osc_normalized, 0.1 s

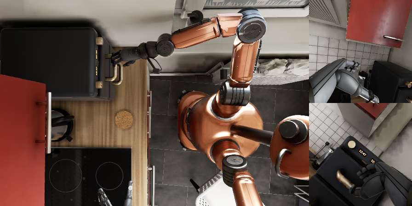R 535 -291 279, 56 24 -79, 81 0 58, 34, tips 12 16 104, 18 63 105, 3 63 105, -10 63 102. L 512 155 466, 27 -86 -43, -96 -18 -23, 81, tips 13 10 103, 18 -89 104, 3 -89 105, -11 -90 102. Camera 367 -107 1191, 2 -3 -100, -100 0 -2

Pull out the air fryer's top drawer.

[0.026, 0.019, -0.033, 0.000, 0.000, 0.000, 0.16, 0.000, 0.000, 0.000, 0.000, 0.000, 0.000, 0.000, 0.000, 0.000, 0.000, 0.000, 0.000, 0.000, 0.000, 0.000, 0.000, 0.000, 0.000, -1.00, 0.000, 0.000, 0.000, 0.000, 0.000, 0.000, 0.000, 0.000, 0.000, 0.000, 0.000, 0.000]
